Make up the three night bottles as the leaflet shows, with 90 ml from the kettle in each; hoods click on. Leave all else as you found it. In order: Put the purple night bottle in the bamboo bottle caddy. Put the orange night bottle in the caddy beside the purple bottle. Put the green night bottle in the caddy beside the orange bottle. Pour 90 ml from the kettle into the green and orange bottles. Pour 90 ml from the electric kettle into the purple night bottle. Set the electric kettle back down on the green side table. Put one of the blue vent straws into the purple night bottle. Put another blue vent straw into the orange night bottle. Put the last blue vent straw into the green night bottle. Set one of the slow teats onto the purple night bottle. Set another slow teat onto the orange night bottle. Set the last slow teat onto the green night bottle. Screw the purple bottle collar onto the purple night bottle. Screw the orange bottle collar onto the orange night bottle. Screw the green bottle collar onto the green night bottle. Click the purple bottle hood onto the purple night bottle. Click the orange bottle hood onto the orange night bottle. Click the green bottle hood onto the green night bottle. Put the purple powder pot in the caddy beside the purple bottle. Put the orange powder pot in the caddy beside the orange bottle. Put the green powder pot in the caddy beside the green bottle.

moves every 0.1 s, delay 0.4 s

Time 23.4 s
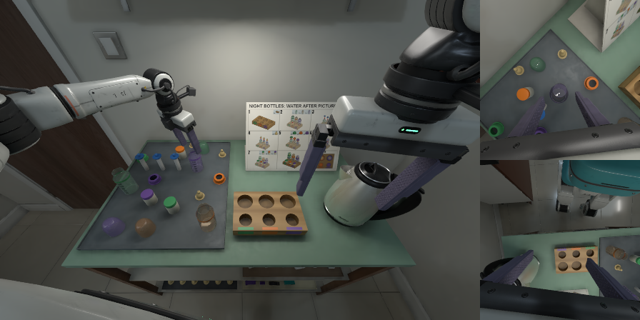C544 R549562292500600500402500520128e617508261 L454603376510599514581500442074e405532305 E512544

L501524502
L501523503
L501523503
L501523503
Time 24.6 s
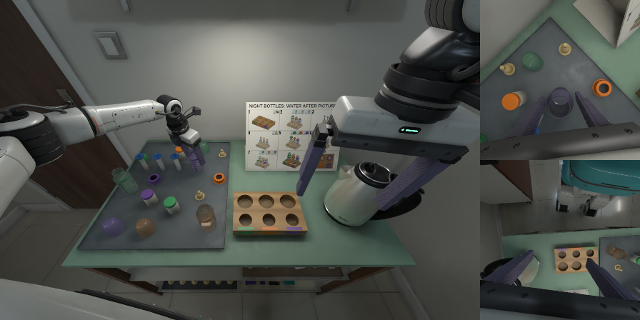C544 R549562292500600500402500520128e617508261 L455621378509599514582500443074e409540306 E512544

hold
hold
hold
hold
hold
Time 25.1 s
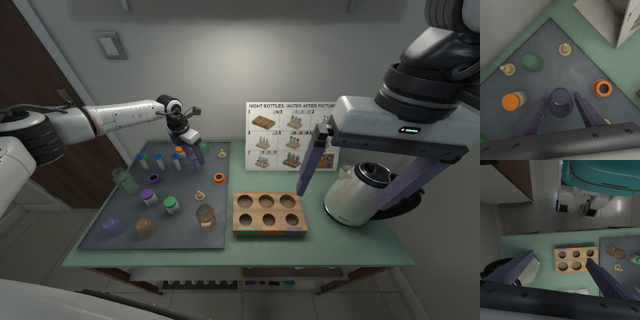C544 R549562292500600500402500520128e617508261 L455621378510599514582500443057e409540307 E512544

hold
L500494500
L501484499e497488498
L506480497e498487499
L514485492
L525490486500500500500
L537491482
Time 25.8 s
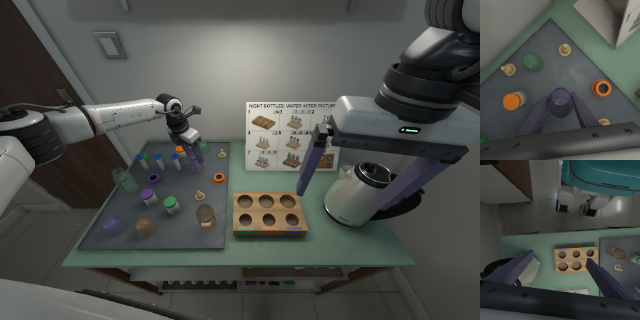C544 R549562292500600500402500520128e617508261 L455619378510599514582500443054e409540306 E512544

L544493477
L546494476500501500500
L546496476
L546496476499501500500
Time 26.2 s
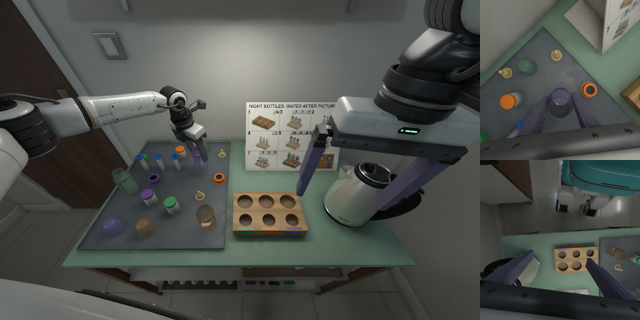C544 R549562292500600500402500520128e617508261 L461614375510598514582500443054e409535306 E512544

L546496476499502499500
L546497476e527495508
L546498476500501500500
L546497476500501500500
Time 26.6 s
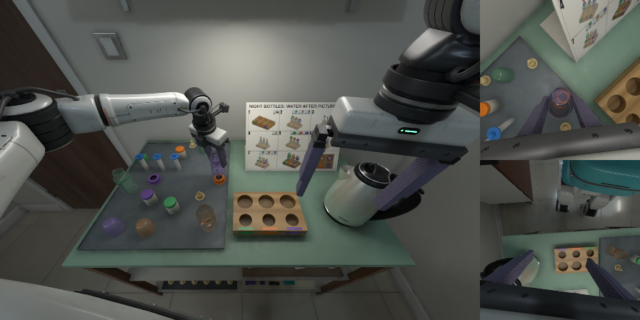C544 R549562292500600500402500520128e617508261 L484611363509598515582501443054e416534310 E512544

L546497476500501499500
L545498477500502499500
L545499476
L546500476500501500500
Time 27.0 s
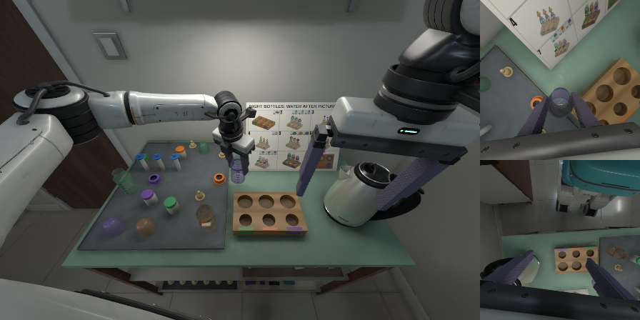C544 R549562292500600500402500520128e617508261 L505610352510599514581500441054e428532313 E512544

L545501477500501500500
L542501478
L538502480500501499500
L533503483
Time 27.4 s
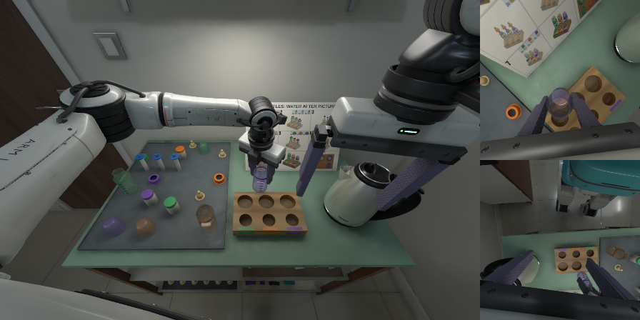C544 R549562292500600500402500520128e617508261 L523609343511599514580500440054e444532315 E512544

L523502488
L510501495
hold
hold
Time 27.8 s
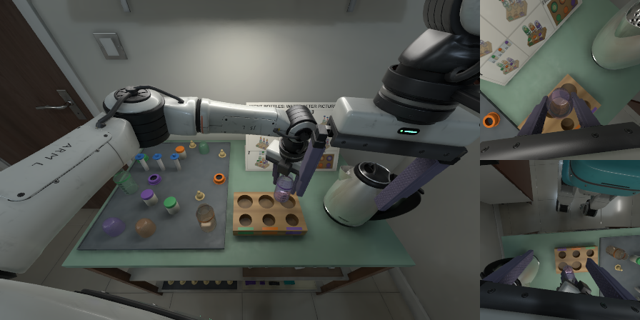C544 R549562292500600500402500520128e617508261 L543610332511599513579500438054e461533313 E512544

hold
L500506501
L500512501
L500517501
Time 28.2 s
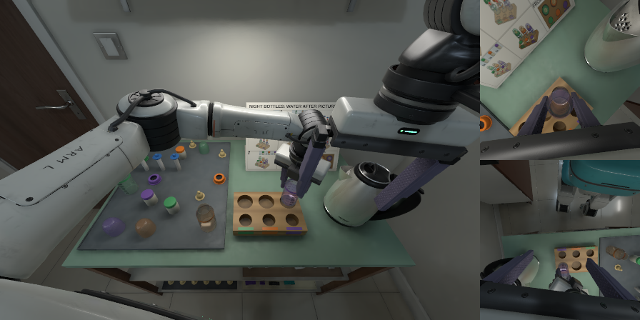C544 R549562292500600500402500520128e617508261 L548610330511598513579499438054e466534312 E512544

L500519501
L500517500
L501512499
L500506500
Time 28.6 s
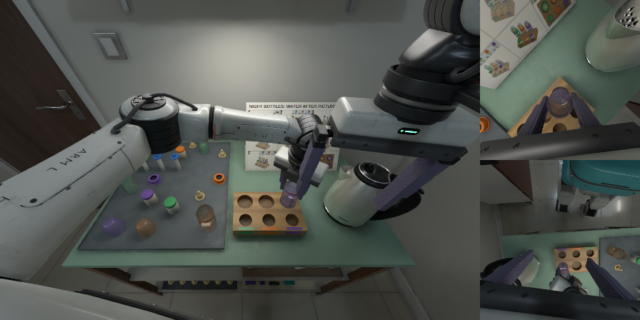C544 R549562292500600500402500520128e617508261 L548614331511598513579499438054e466535312 E512544

L500502501501500501500
hold
L499500500500500500500
hold
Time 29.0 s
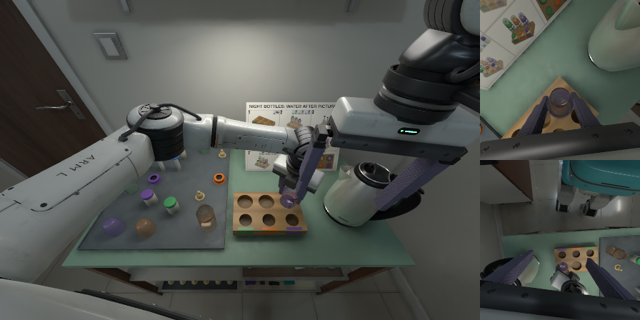C544 R549562292500600500402500520128e617508261 L548620331511598513579499438054e467539311 E512544

hold
L500500500500500500520
hold
hold
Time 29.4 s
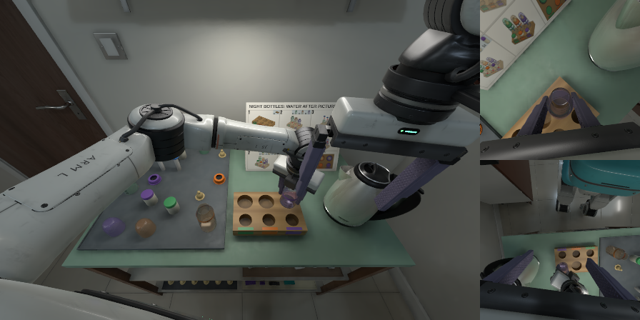C544 R549562292500600500402500520128e617508261 L548621331511598514579500438054e468539311 E512544

hold
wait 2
L500497500
L499482499
L498467498
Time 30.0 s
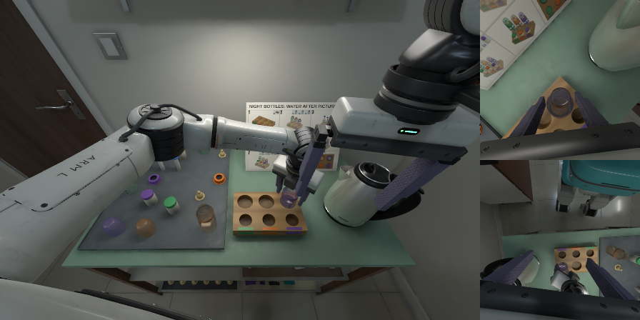C544 R549562292500600500402500520128e617508261 L548621331511598514579500438074e467539311 E512544

L496465496
L493470495
L484478494
L474485490
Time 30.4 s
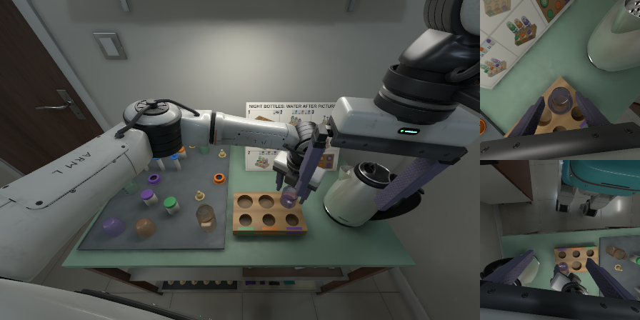C544 R549562292500600500402500520128e617508261 L547617331511598514579500438074e467537311 E512544

L462491488500501501500e464487505
L454494486500503500500
L449498486499503500500
L448500487499502501500
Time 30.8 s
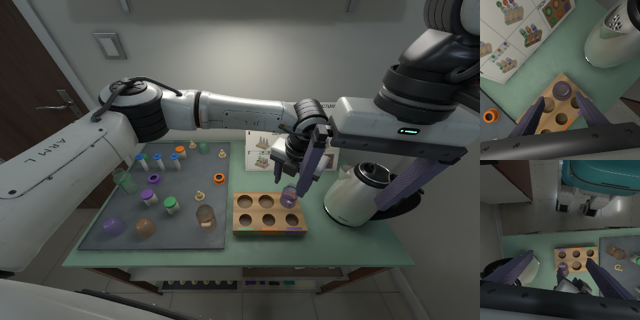C544 R549562292500600500402500520128e617508261 L542603328511598514579500438074e461530313 E512544

L448501487499502501500
L448502487499502501500
L448502488499502501500
L448502488500503501500
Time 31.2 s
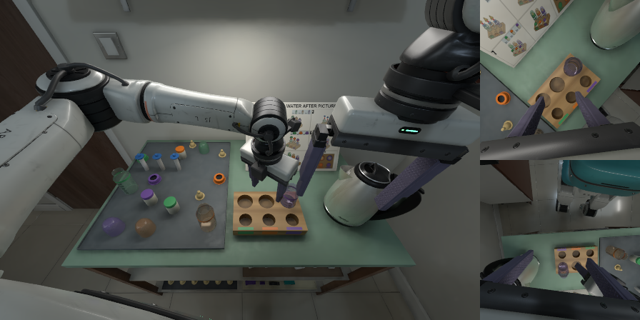C544 R549562292500600500402500520128e617508261 L521600322512598514576500436074e442526314 E512544

L450503488500503501500e452501479
L454504488499502501500e454500476
L459504490
L467504492499501501500
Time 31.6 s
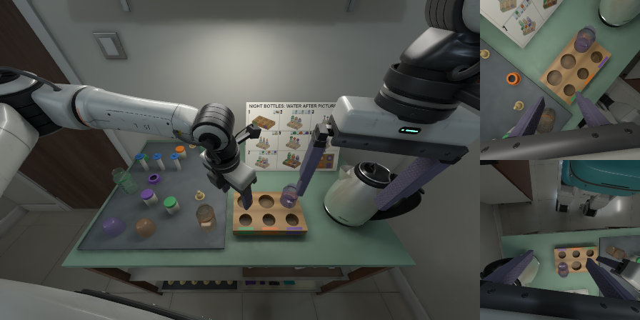C544 R549562292500600500402500520128e617508261 L499601316512598513574500433074e419526310 E512544

L481503496
hold
L500500500
hold
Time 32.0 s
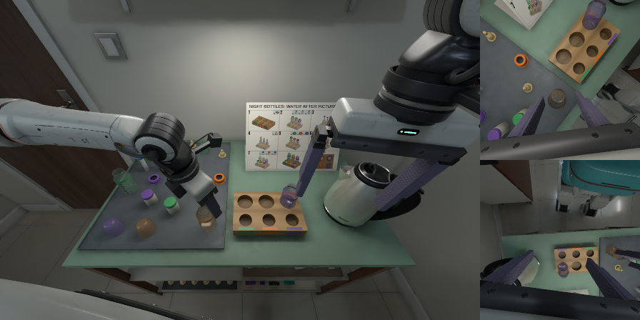C544 R549563292500600500402500520128e617508261 L481602311513598513573500431074e398527299 E512544

L500501500
L501510501
L502519501
L501523501
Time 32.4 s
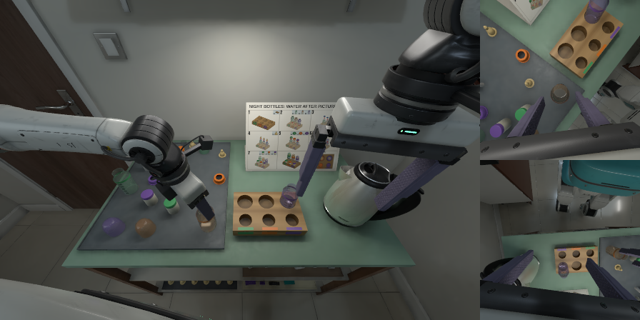C544 R549563292500600500402500520128e617508261 L476603310512599512572500431074e393528296 E512544

L501523502
L502523502
L501522501
L501518501
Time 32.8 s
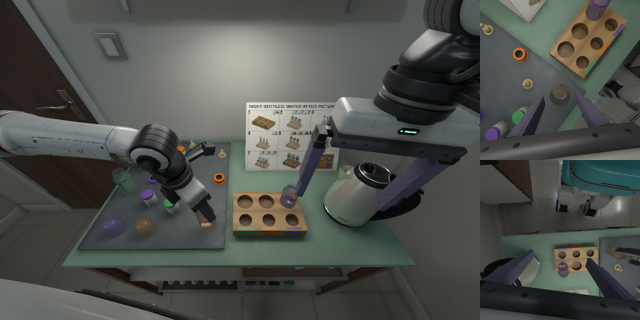C544 R549563292500600500402500520128e617508261 L476609311512599512572500431074e394530297 E512544

L501514501
L500508501
L500502500
hold
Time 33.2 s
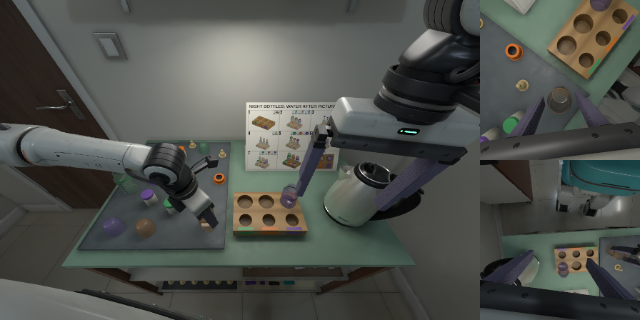C544 R549563292500600500402500520128e617508261 L477619311512599512572500431074e396535298 E512544

hold
L500500500500500500477
hold
hold
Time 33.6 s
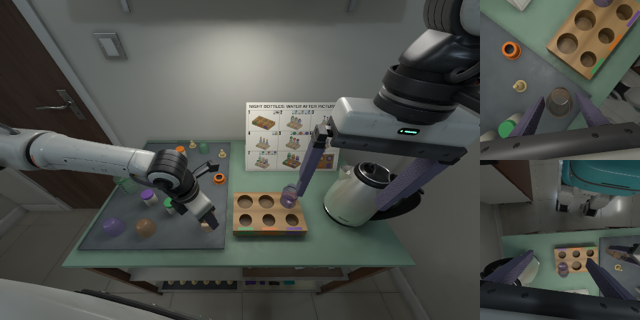C544 R549563292500600500402500520128e617508261 L477622312512599512572500431074e396537299 E512544

hold
hold
hold
L500498500e501495501
L500488500
